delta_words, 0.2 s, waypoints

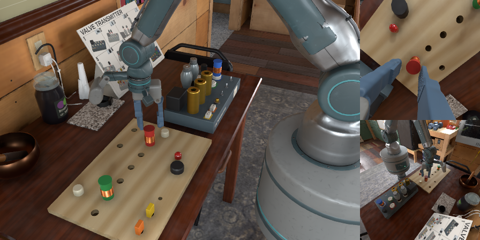R -115 599 791, -1 100 0, -99 -1 -10, 43. Camera 696, 0 59 80, 100 0 0

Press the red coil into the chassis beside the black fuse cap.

R left 4 down 11 near 2 tipaway 0
